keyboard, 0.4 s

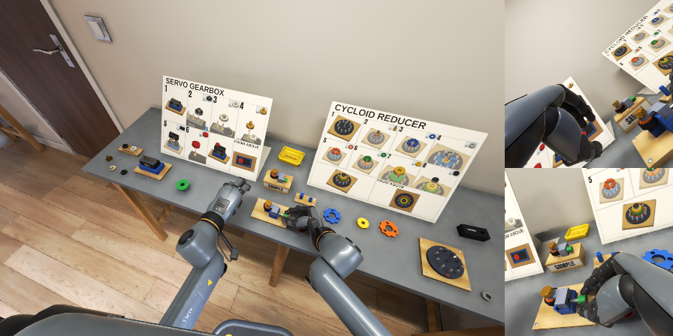R 113 638 328, -73 59 34, 55 21 81, 2, tips 18 33 124, 25 59 125, 6 44 68, -13 41 61. L -32 585 376, 27 70 66, -34 71 -62, 31, tips 16 -23 124, 26 -71 125, 6 -70 124, -13 -40 67. Base. Camera 671, 0 77 64, 100 0 0

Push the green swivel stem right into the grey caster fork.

R> d1 r1 j1 x2 middle 0 0 1
